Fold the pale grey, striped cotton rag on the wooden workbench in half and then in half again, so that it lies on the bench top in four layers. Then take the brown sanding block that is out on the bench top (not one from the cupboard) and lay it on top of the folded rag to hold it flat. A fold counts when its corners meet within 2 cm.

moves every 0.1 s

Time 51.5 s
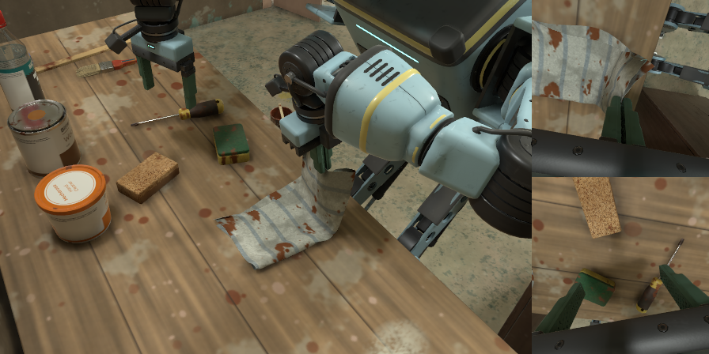C543 R455634452500600500419499559100e466588528 L526642411516598510583482553002e574597353

hold
hold
hold
hold
hold
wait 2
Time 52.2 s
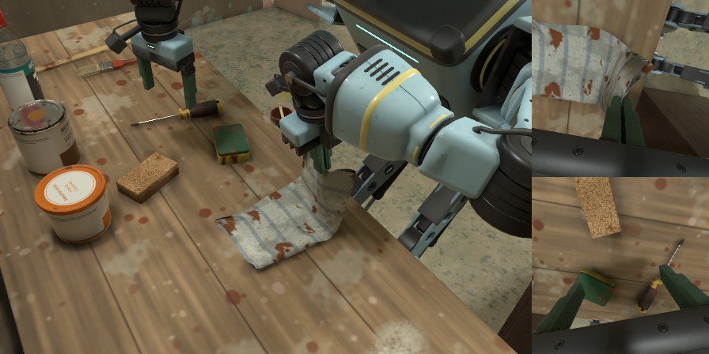C543 R455634452500600500419499559100e466588528 L526642411515598509583482553002e574597353

L492501496501499499500
L483502492502499497500
L473505487504500495500
L467507483505500494500
L465510481505500494500
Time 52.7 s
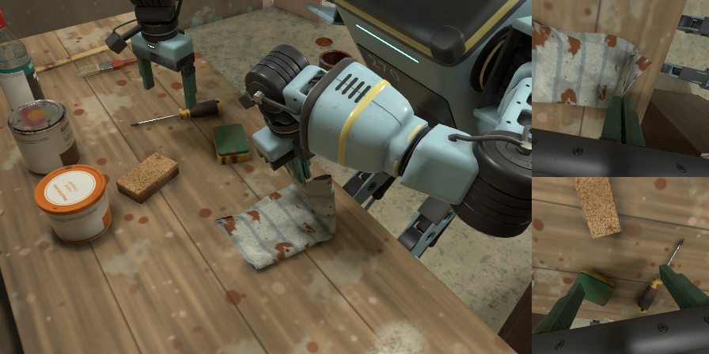C543 R455634452500600500419499559100e466588528 L515644406522596515581473552002e568600356

L465513481505500494500e478508514
L467517481505500494500e477509516
L469520480504499494500e474512519
L472523482504499494500e475514521
L476526484504500495500e476515522
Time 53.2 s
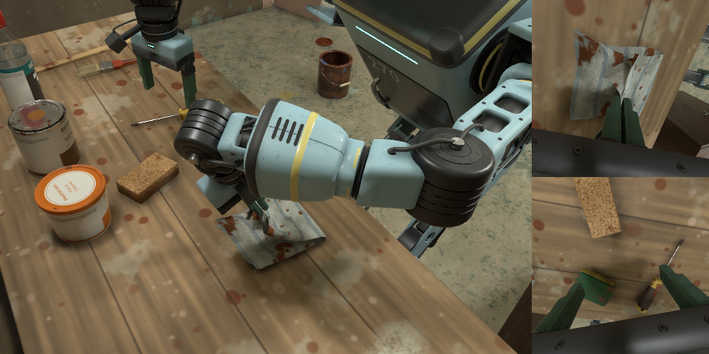C543 R455634452499600500419499559100e466588528 L498653396534591525576458549002e555607366

L482523488503500496500
L488516492502500497500
L494508496
hold
hold
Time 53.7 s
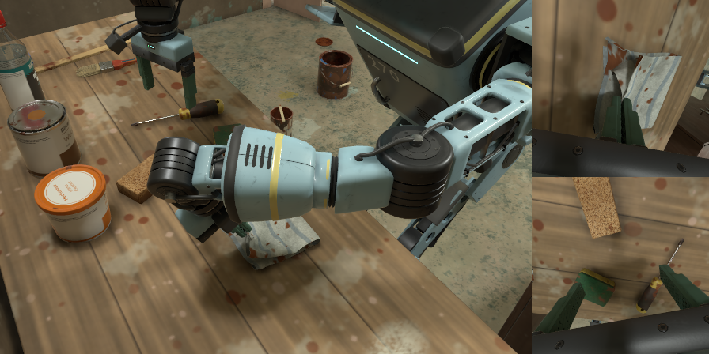C543 R455634452500600500419499559100e466588528 L492661393538588528574452547002e549611373

hold
hold
L500500500504501501500
L499499501508501502500
L498499501512502503500
L498499502515503503500
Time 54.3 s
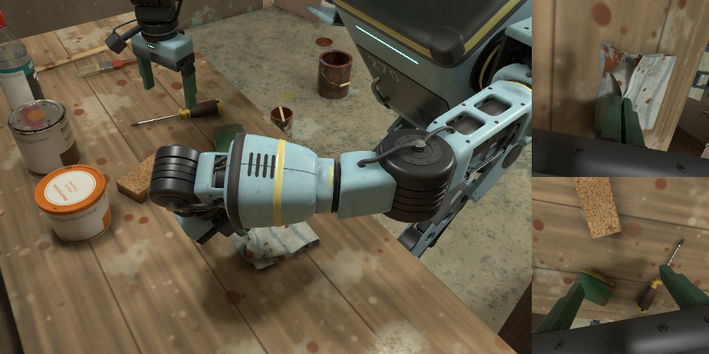C543 R455634452500600500419499559100e466588528 L492660393537585537576450541002e549613372

L497501503516502504500
L496503504516502504500
L497503503513502503500
L498503503509501501500
L498501502504500501500
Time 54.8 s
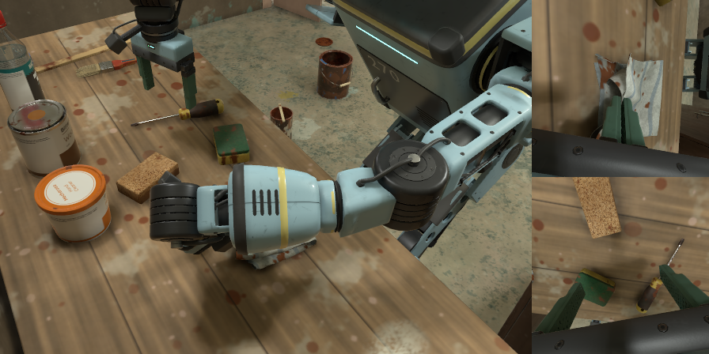C543 R455634452500600500419499559100e466588528 L491661394534575556580445525002e548618374

hold
L500500500
hold
hold
L502497501499499502500
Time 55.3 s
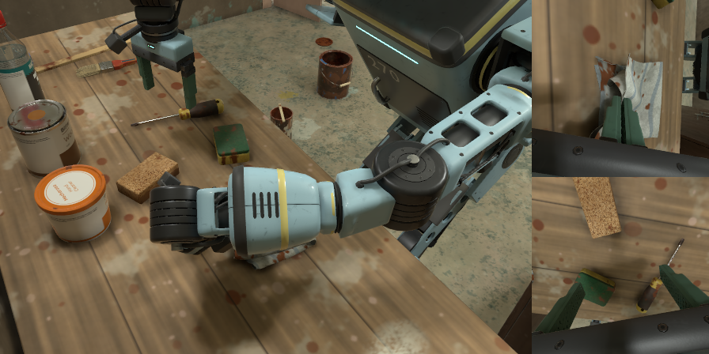C543 R455634452500600500419500559100e466588528 L490661395533575557580446525002e549618374

L505492502498498506500
L508487504498496509500e527493471
L511484506498495510500
L510485506498496509500
L507489505498497507500
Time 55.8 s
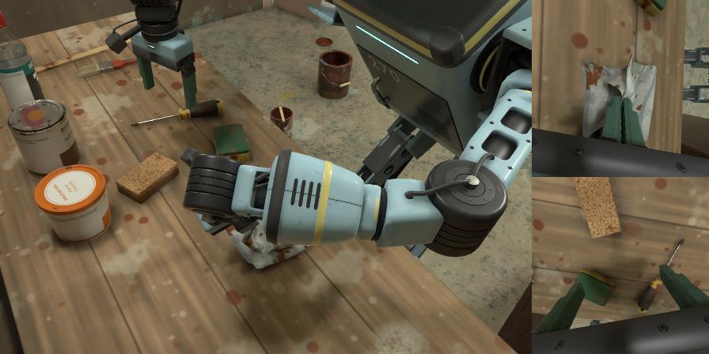C543 R455634452500600500419500559100e466588529 L495654397516582555586461533002e562615361

L504494503
hold
hold
hold
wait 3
L495506502501501499500
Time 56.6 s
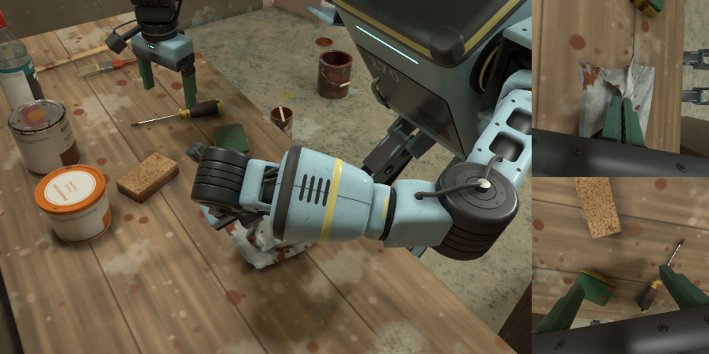C543 R455634452500600500419499559100e466588528 L496653398515583554586462534002e564615359

L491512503502502498500
L490515502503503496500
L492514497502502496500
L497512491501502496500
L502509486500502496500
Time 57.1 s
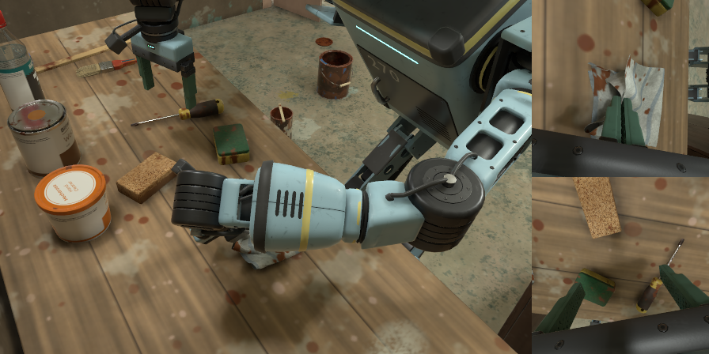C543 R455634452500600500419499559100e466588528 L492660397522579557585455528002e557618365

L504508485499501496500
L504508487498501495500
L502509491497501495500
L500508494497501496500
L500505496
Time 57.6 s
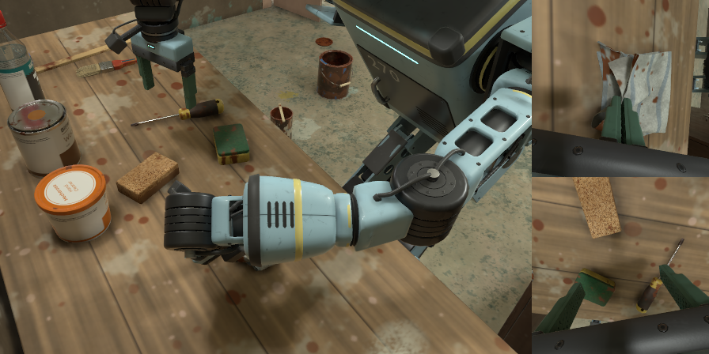C543 R455634452500600500419499559100e466588528 L493665391530579554581449528002e553619368

hold
hold
hold
hold
L499500501497500498500
L498501501495500496500
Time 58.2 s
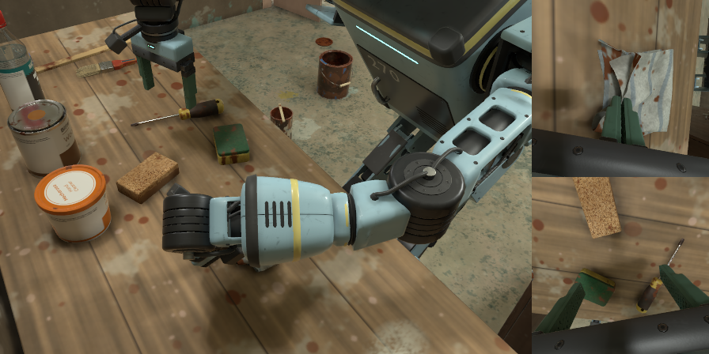C543 R455634452500600500419499559100e466588528 L493665390531579552581449529002e553619369

L496502502492500494500
L496502503490500494500
L496501504491501495500
L497501503494500496500
L497500502497500498500
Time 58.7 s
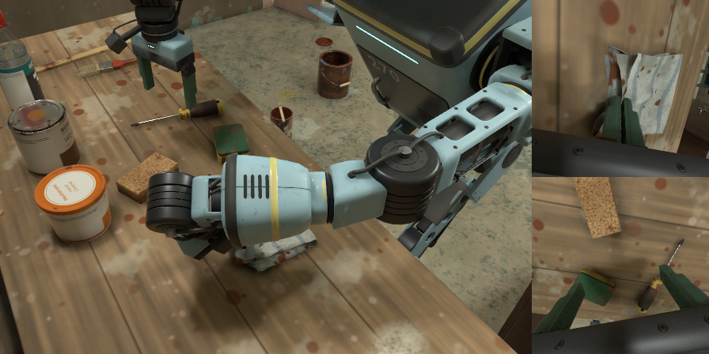C543 R455634452500600500419499559100e466588528 L491666392539582541576446536002e546617376

L499500501
hold
hold
hold
L500497500500500500516
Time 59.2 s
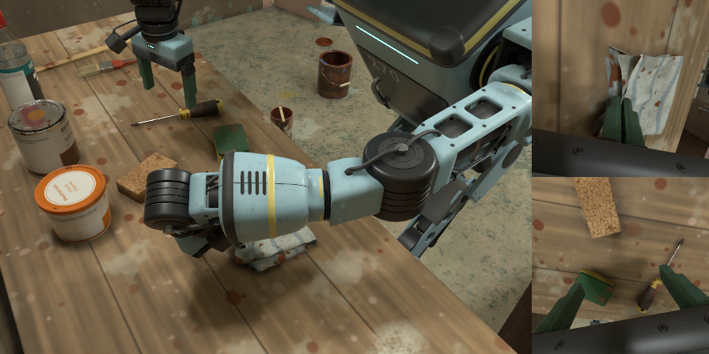C543 R455634452500600500419499559100e466588528 L491666392540583540576446537002e546617377

L499495499
L496496497499500502500
L493499495498500504500e500493500
L490499493497500505500
L488497492496500506500
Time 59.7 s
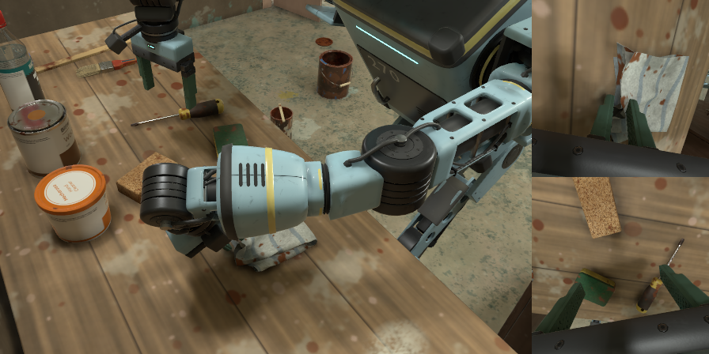C543 R455634452500600500419499559100e466588528 L487665390535586537579452539018e545614377

L486492492495500507500
L485487490495500508500
L485483490496500508500
L486481491496500506500
L489482494497500504500
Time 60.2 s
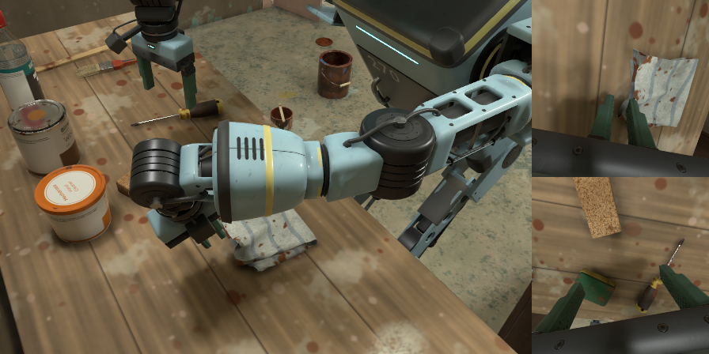C543 R455634452500600500419499559100e466588528 L480657385523593530584465542018e544609379

L494487497498500503500
L498494498
L499498498499500501500
hold
hold
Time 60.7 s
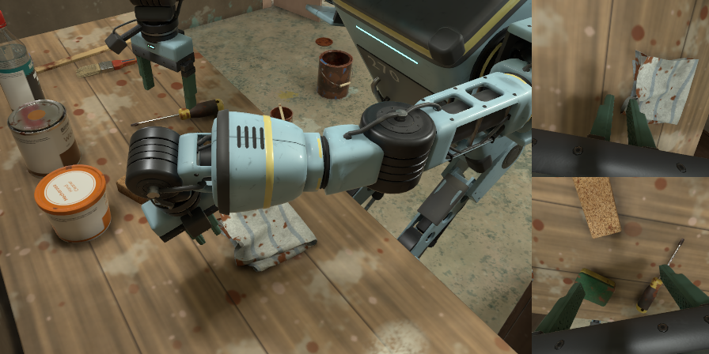C543 R455634452500600500419500559100e466588528 L478654385521594528585468543018e543607380

L502501500498494499500
L505501499495487498503
L507502497492480498500
L509502495490474498500e519494477
L510503495489469498500e519493478
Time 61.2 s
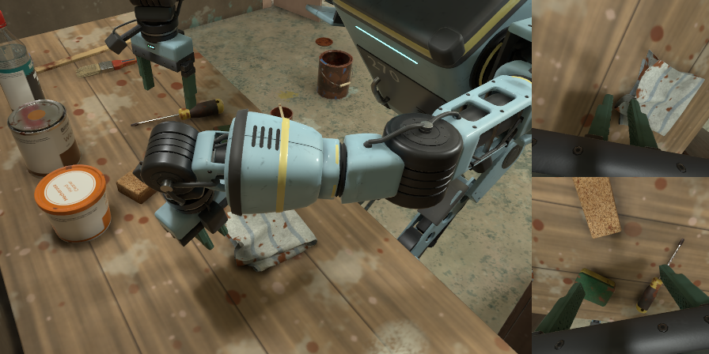C543 R455634452500600500419500559100e466588528 L482655383516596521564474572021e549605372

L510502496489468498503e518493482
L510502496490467499500e518494483
L511502495490466500500e517493484
L511503495491466501500e517495485
L510501495491467502503e517494487
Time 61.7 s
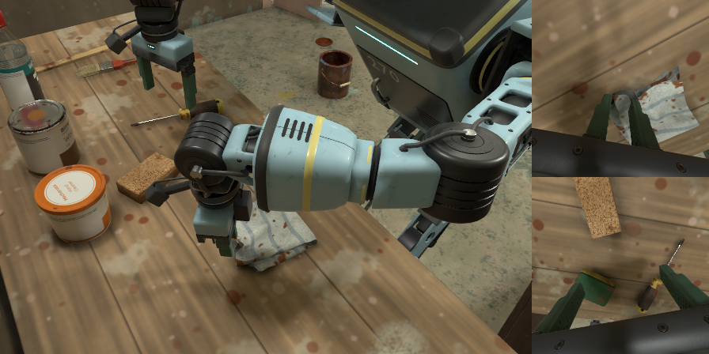C543 R455634452500600500419500559100e466588528 L487656380506599509508491599027e559602363

L510503495492468502500e516494489
L509502496494471503500e515494490
L507502497496477503500e510495493
L505501498497484502500
L502499499498492501500
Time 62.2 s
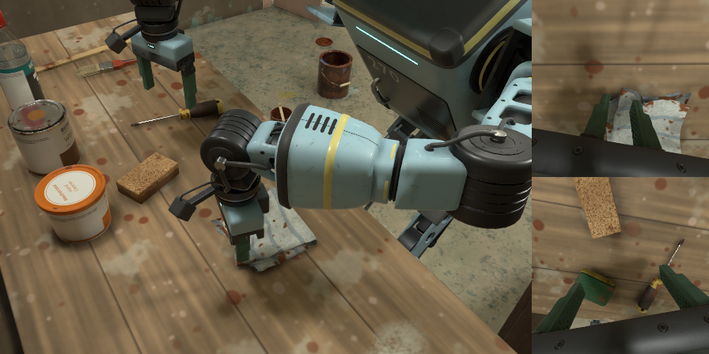C543 R455634452500600500419500559100e466588528 L491657379500600500466500594027e566599358

hold
hold
L500501500
L500507501501498500500
L499515501501496500500
L499521500501494500500
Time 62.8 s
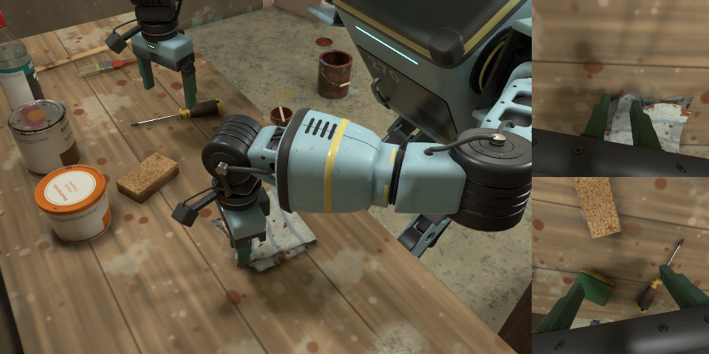C543 R455634452500600500419499559100e466588528 L491660379500600501463499593027e566601358

L499523501501494500500
L500520501500494500500
L500516501500496500500
L500510501
L500506500
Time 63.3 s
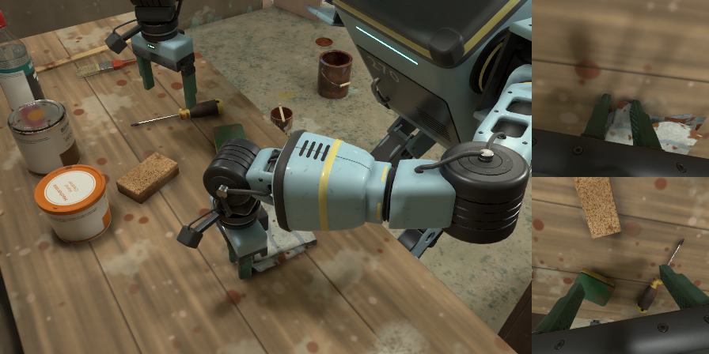C543 R455634452500600500419499559100e466588528 L490669379500600502455498589027e565606358

hold
hold
hold
L500504500500499500494
L500504501
L499504501499500500492
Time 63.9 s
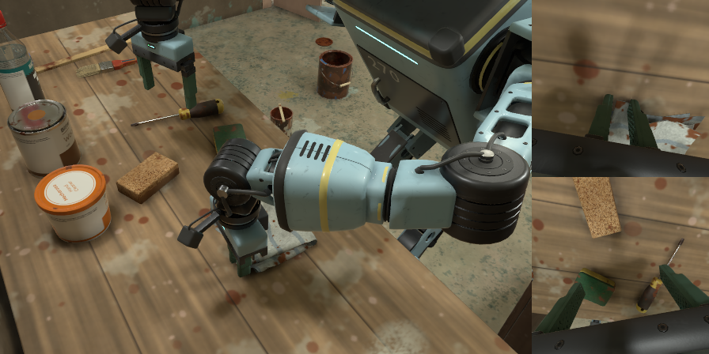C543 R455634453500600500419500559100e466588528 L490669380499600502454497589016e565606358

L499503501
L500503501500500499494
L499504502
L499504502500500500497
L499503502
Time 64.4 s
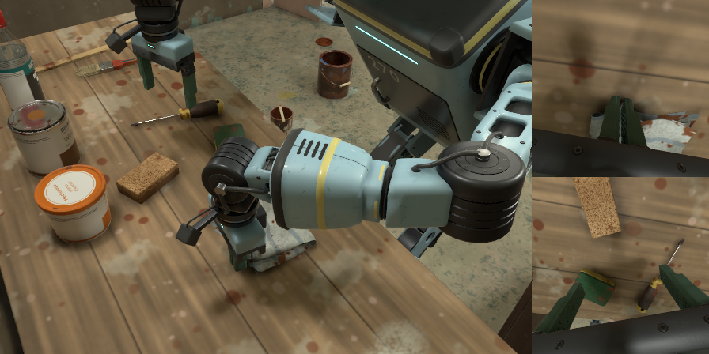C543 R455634453500600500419499559100e466588528 L490669381499600502454498589005e564606358

L500503502499500500497
L499503503
L499503503
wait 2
L500504501
hold
L500502501501500500500
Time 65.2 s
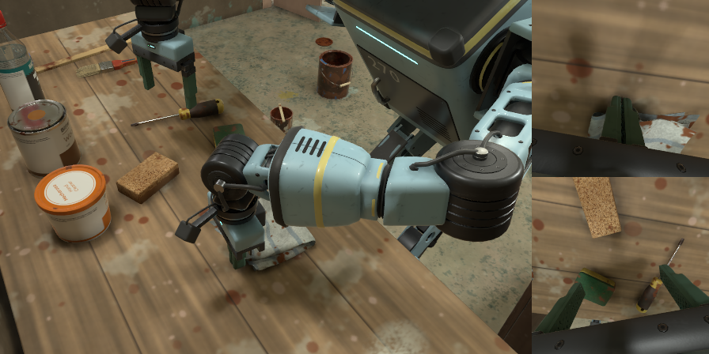C543 R455634452500600500419499559100e466588528 L489669381499600501454498589002e564606359

L501496501502499501500
L503489500504498502500
L508482498505496502500
L513483496505495502500
L515491497506495503500
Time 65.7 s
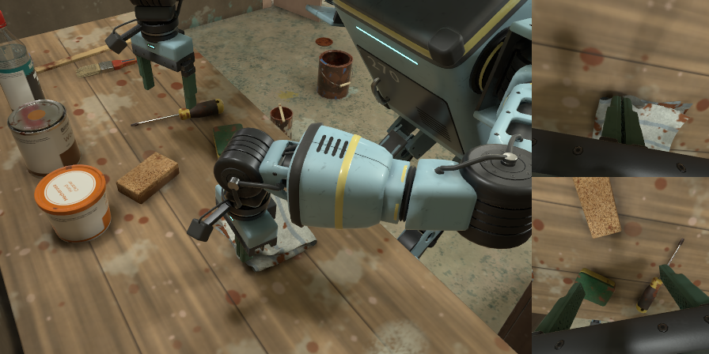C543 R455634452500600500419500559100e466588528 L493662381495599509449490586002e569604355

L515500497506496503500
L510508497505497502500
L504511497504497501500
L501508498
hold
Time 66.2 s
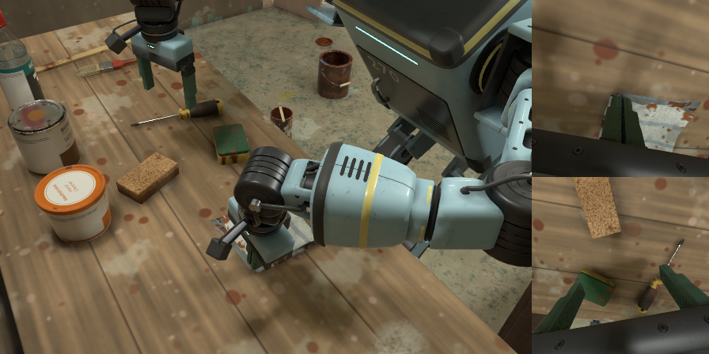C543 R455634452500600500419500559100e466588528 L497666379492598515446483582002e576608351

hold
L500500500500500500516
L500500500
L502499497
L505497494500500500508
L506490491e508492497
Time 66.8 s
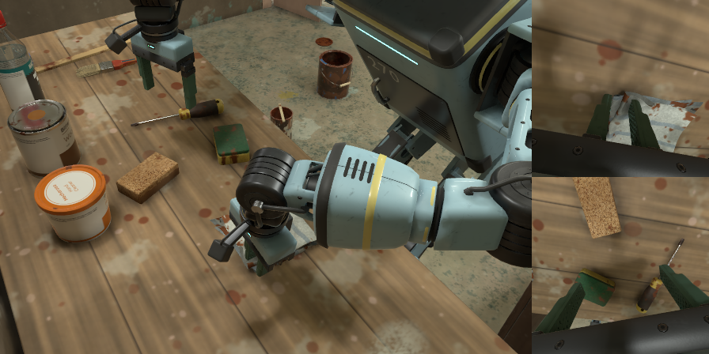C543 R455634452500600500419500559100e466588528 L498665378492598515445483582025e578607351

L507483490499500500517
L511474486497500499500
R499501499 L516468482496499497522
R496505492 L520463479494499496500
R493510484 L524463477492500495523
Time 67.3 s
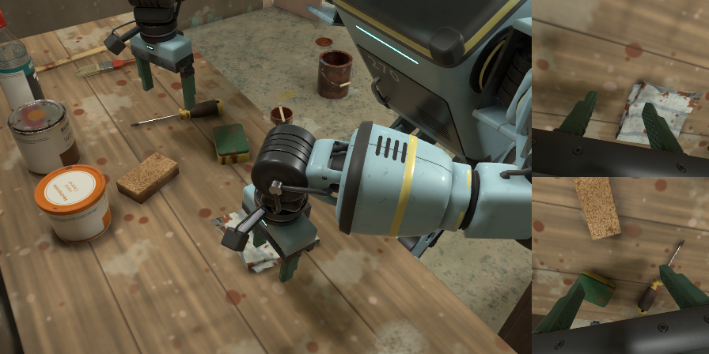C543 R455635451500600500419499559100e466588527 L505651369495599509444490582061e584600349

R488517475 L527465476493500496500e520479497
R484523467 L530468476495500497519
R482525464500499500500 L531473476497500498500
R483524466 L529478477498500499507
R486519473 L523484482
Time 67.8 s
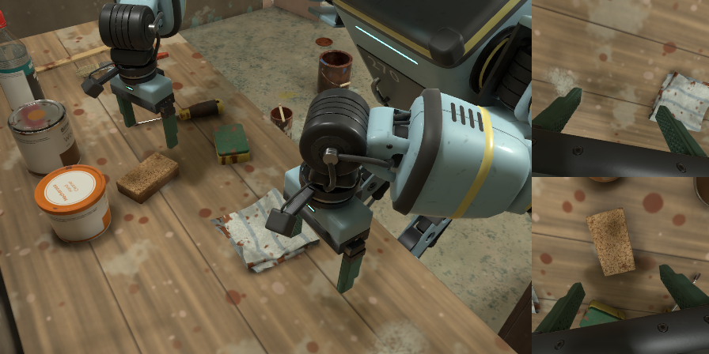C543 R446646435501600501419500558100e468595509 L520634356499600500444499583100e597593346

R490513482 L516489489500500499500
R495506491 L508495495
L502499498
hold
L500500500
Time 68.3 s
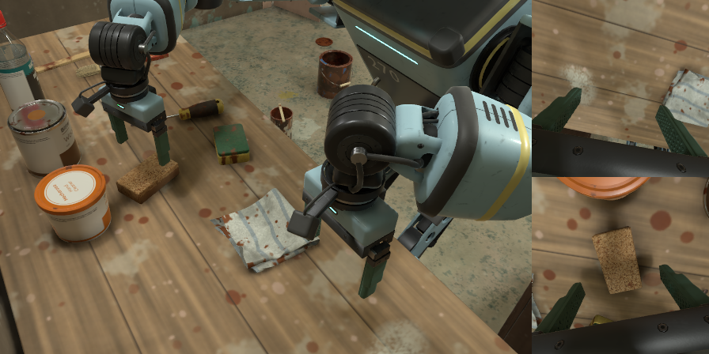C543 R444650430500600500419500558100e469598503 L525632353500600500444500583100e601593346

R500502500499500500496
R500510500
R500520500500500500492
R500529500
R501532499500500500496
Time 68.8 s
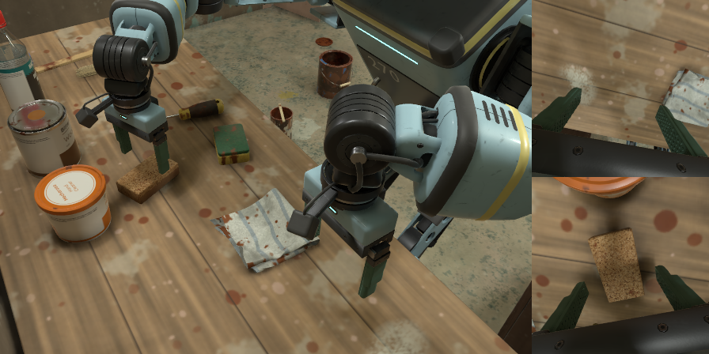C543 R444658430500600500419500558090e469602503 L525632353500600500444500583100e601592346

R501529500
R501522500
R500512500
R500504500
R500500500
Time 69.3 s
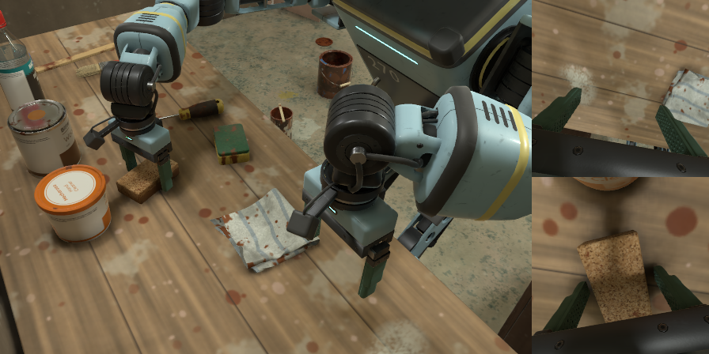C543 R444667430500600500419500558086e468607503 L525632353500600500444500583100e601592346

hold
R500500500500500500460
R500500500500500500460
R500500500500500500460
R500500500500500500460
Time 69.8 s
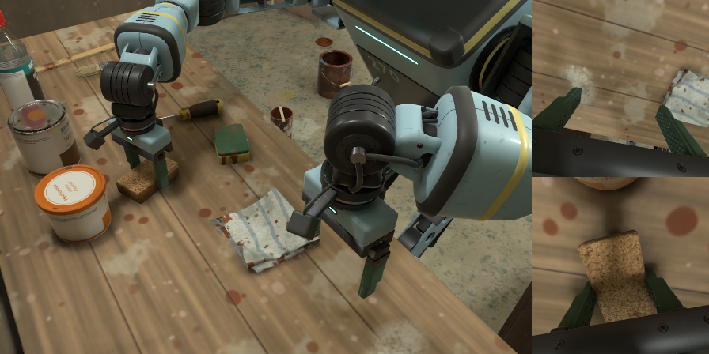C543 R444667430500600500419500558061e468607503 L525632353500600500444500583100e601592346

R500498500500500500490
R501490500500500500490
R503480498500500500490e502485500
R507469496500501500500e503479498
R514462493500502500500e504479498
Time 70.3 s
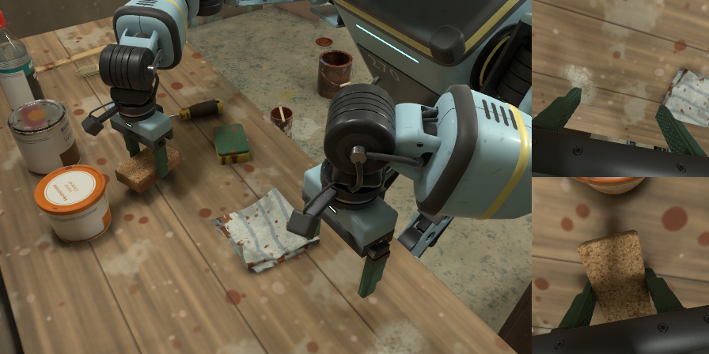C543 R446657429500600500419500559061e469601503 L525632353500600500444500583100e601592346

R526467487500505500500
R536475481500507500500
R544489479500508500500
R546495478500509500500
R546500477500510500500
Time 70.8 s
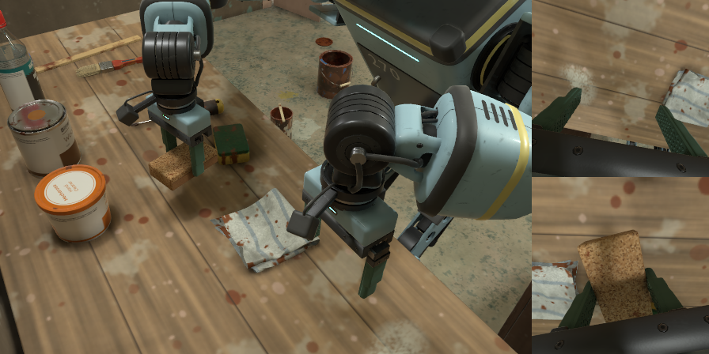C543 R468648418499600500429500570061e473595497 L525632353500600500444500583100e601592346

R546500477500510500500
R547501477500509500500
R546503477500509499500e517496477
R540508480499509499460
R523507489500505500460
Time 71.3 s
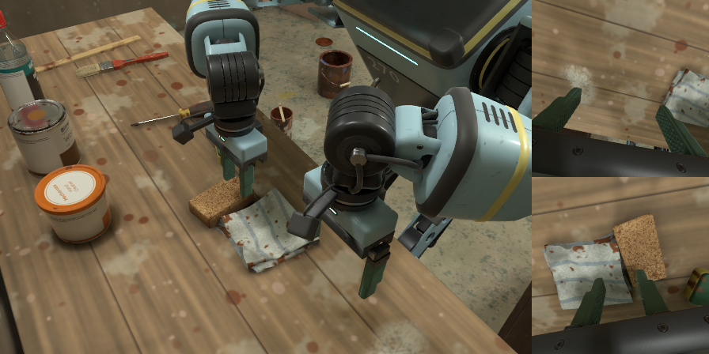C543 R491651407500600500441500581034e481594484 L525632353500600500444500583100e600593346

R506502497500501500460
hold
R500500500500500500500 L500500500
R501500500500500500526
R499501503500499500500
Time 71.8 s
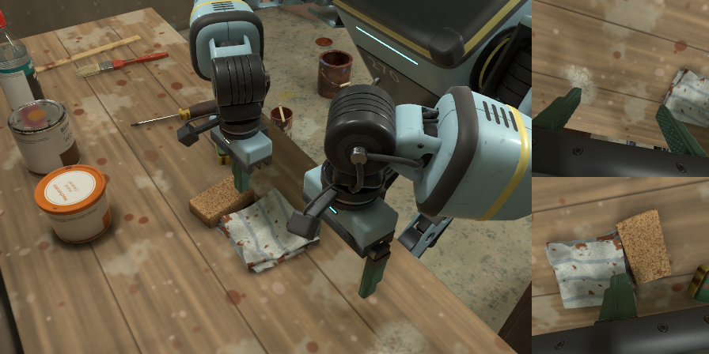C543 R491651407500600500442500581006e481594483 L525631353500600500444500583100e601593346

R496502507500497500540
R494504512500495500532
R493506516500494500537
R492506518500494499500
R492506518500494499517
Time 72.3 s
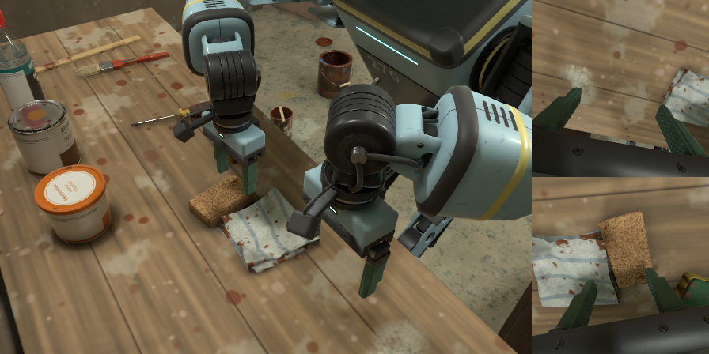C543 R488654414500600500434500575071e477595490 L525631353500600500444500583100e601593346

R493505514500495500500
R495504510500496500500
R498502505
hold
hold
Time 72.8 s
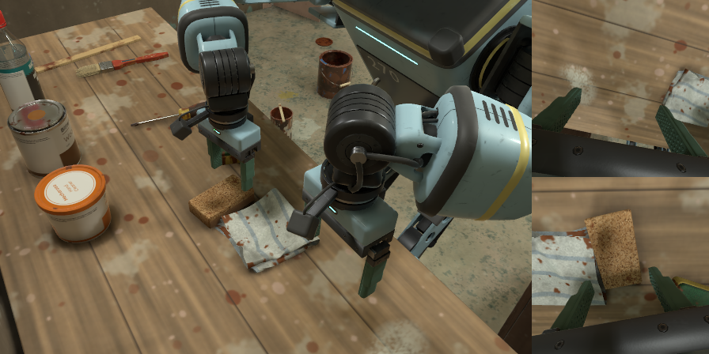C543 R486655418500600500431500572073e474596494 L525631353500600500444500583100e601593346

R500507501501501500497
R501515502
R501520501500501500500
R500520501500501500500
R500519501500501500500
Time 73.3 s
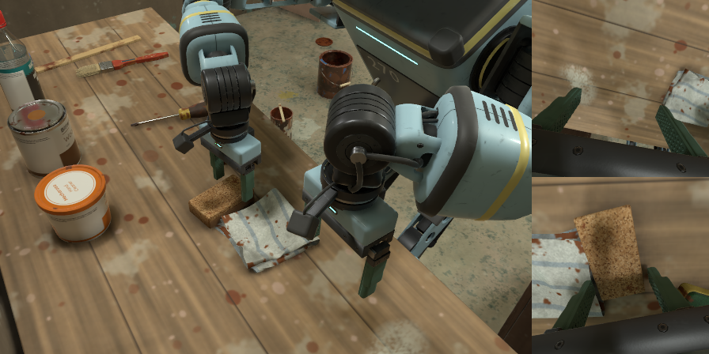C543 R486663418500600500432500573070e473600494 L525631353500600500444500583100e600593346

R500515500
R501509500
hold
R500500500
hold
R499500500500500500460
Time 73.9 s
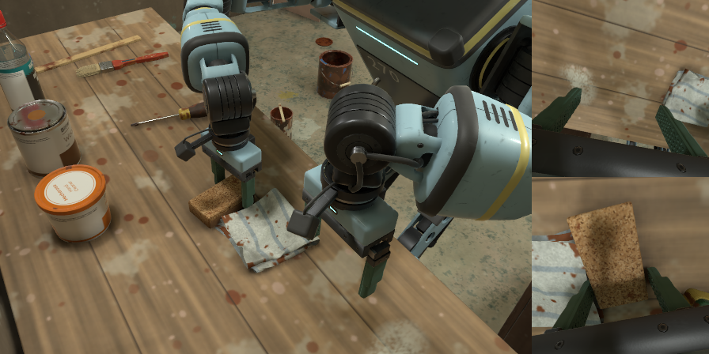C543 R486667418500600500432500573070e473602494 L525631353500600500444500583100e601593346

R500500500500500500460
R500500500500500500460
R500500500500500500490
R500498500500500500490
R500490501500500500490
R500481501
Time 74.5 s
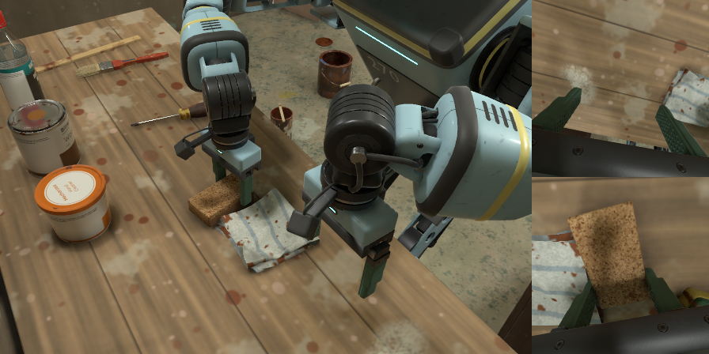C543 R486665419500600500432500573061e473601494 L525632353500600500444500583100e600593346

R503473499500501500500e502483499
R508471495500502500500e506482495
R518478488500505500500e510487487
R527490483500507500500e514493479
R530497480500508500500
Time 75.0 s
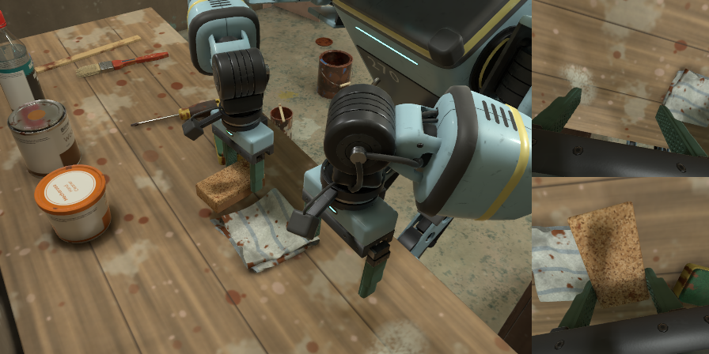C543 R493654414500600500437500578061e477594489 L525631353500600500444500583100e600593346

R527502481500509500500
R522505484500508500500
R515508488500506500500
R508506493
hold
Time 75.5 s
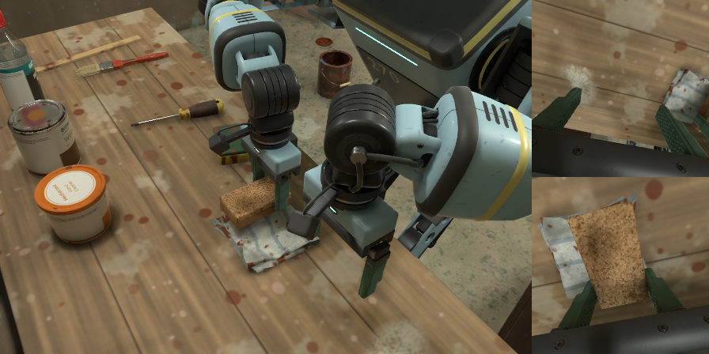C543 R503656407500600501447499585061e483595481 L525631353500600500444500583100e600593346

R500500500499500500500
hold
hold
R500506500
R500513501
